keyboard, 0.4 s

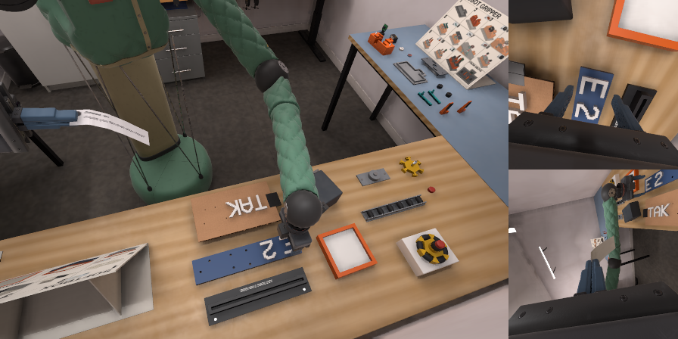R -305 338 329, 94 21 28, -20 98 -6, 0. L 137 764 271, 0 100 0, 29 0 -96, 70. Camera 823, 3 83 56, 100 -4 0

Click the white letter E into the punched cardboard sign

L> d1 f27 s1
